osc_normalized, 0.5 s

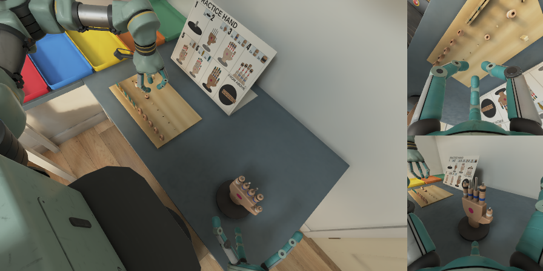R 356 -145 164, 76 64 0, 56 -66 -50, 142, tips 0 -109 127, 96 55 129, -96 55 129. L 424 393 138, 0 -1 -100, 26 97 -1, 27, tips 0 22 147, 19 -11 147, -19 -11 147. Base. Camera 199 -54 690, 38 29 -88, 75 -65 11

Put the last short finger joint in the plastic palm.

[0.000, 0.000, 0.000, 0.000, 0.000, 0.000, -1.00, 0.000, 0.000, 0.000, 0.000, 0.000, 0.000, 0.000, 0.000, 0.000, -0.003, 0.272, -0.370, 0.000, 0.000, 0.049, 0.62, 0.000, 0.000, 0.000, 0.000, 0.000, 0.000, 0.000, 0.000, 0.000, 0.000, 0.000, 0.000]
